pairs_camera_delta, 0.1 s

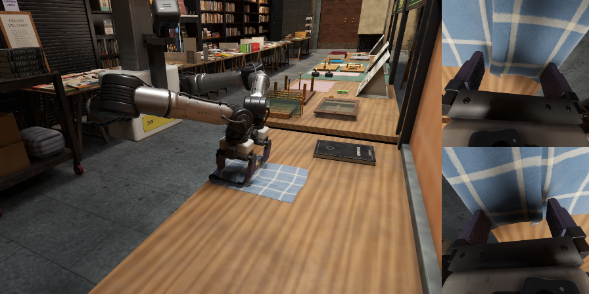R 48 71 905, -1 91 42, 88 20 -42, 94. L 112 24 1008, -1 91 42, -88 -21 43, 94. Camera 472, -3 -92 -40

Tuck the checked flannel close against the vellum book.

R: position x=+4 y=+2 z=-2 rotation rx=-0.2 ry=+0.1 rz=-0.3 grip=-1 | L: position x=+4 y=+2 z=-2 rotation rx=-0.1 ry=+0.1 rz=-0.2
